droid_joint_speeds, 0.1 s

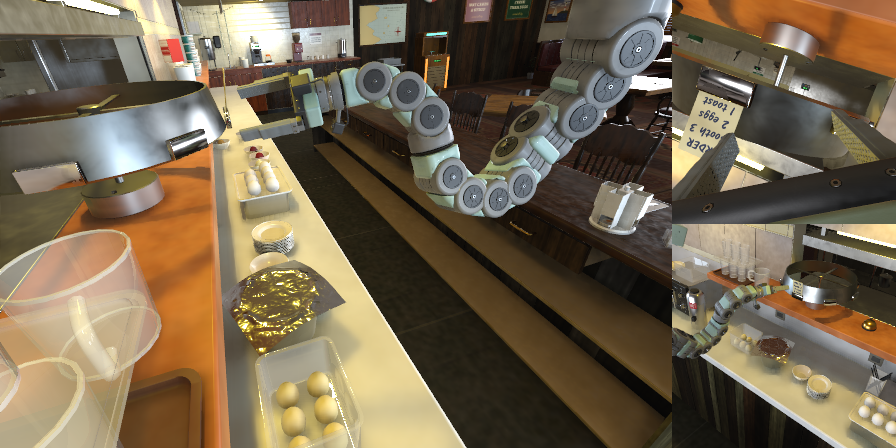R joints 16 14 -12 31 -16 -28 -46, 814 -164 1580, 96 -24 -14, 13 84 -53, 105. Torso joints 590. Base. Camera 855 525 1713, -25 -82 -51, -94 32 -6

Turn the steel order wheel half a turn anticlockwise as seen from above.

[-0.68, 0.04, 0.36, -0.08, -0.54, 0.04, 0.08, 0.05, 0.000, 0.000, 0.000, 0.00]
